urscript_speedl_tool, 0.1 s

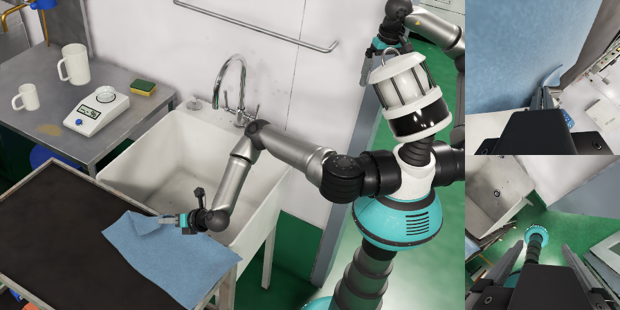R 464 785 1190, 0 100 0, 97 0 24, 80. L -161 1162 941, -73 55 41, -69 -55 -48, 3. Camera 2072, 3 68 73, 100 -4 0

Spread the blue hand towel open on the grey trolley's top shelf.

speedl(in_tool([0.000, 0.000, 0.000, 0.00, 0.00, 0.00]), a=5) # right
rq_move(0) # right
speedl(in_tool([-0.026, 0.021, -0.008, 0.42, 0.20, 0.45]), a=5) # left
rq_move(255) # left
